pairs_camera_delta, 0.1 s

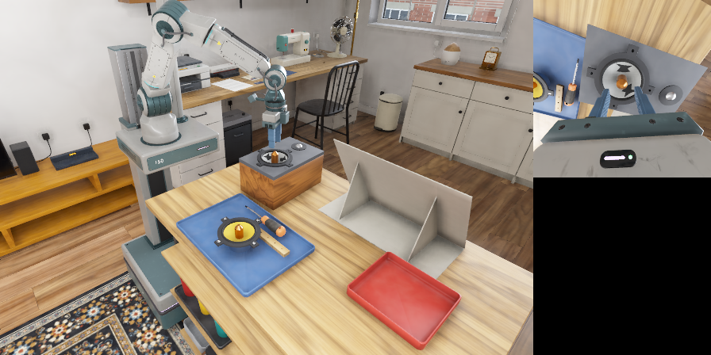R 29 -128 1166, 1 85 53, 40 -49 77, 44. Base. Camera 718, 0 -85 -53

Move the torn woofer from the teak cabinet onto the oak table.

position x=+1 y=+10 z=+6 | base forward=+0 left=+0 turn_left=+0.0
